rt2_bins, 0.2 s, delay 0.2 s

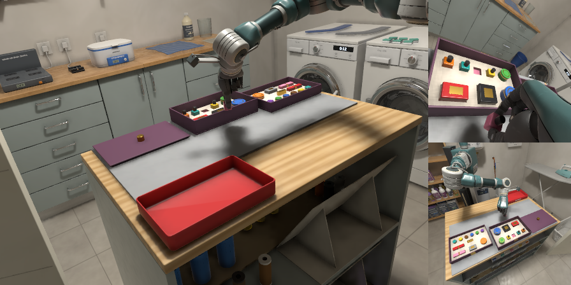R 454 -463 98, -1 -7 -100, 0 -100 7, 9, tips 15 29 124, 16 63 125, 7 44 66, -9 40 59, -21 40 53. Base. Camera 514 498 449, 0 -89 -45, -99 6 -10

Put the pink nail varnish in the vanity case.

0 144 99 126 128 128 157 255 128 128 128 128 128 128 128 129 128 127 129 128 128 128 128 128 128 128
